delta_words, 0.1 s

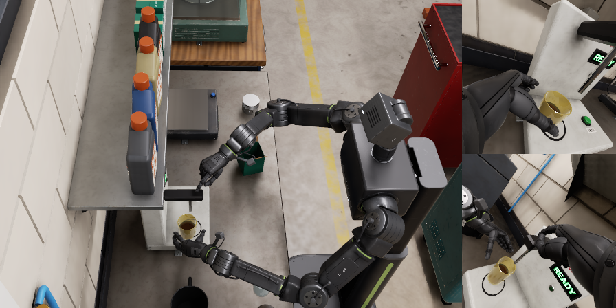R -12 1472 1002, -33 90 -28, -69 -43 -58, 0, tips 28 66 79, 24 92 102, 5 34 54, -8 32 49, -19 32 46. L -66 1621 896, -15 47 87, 99 0 17, 81, tips 13 10 103, 18 -89 104, 3 -90 105, -11 -90 102, -24 -88 86. Camera 1753, 4 79 61, 100 -5 0

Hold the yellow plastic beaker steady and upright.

R right 0t500500500i500501500m500500500r500500500l500500500 L left 10 down 17 away 29 tipaway 0t500500500
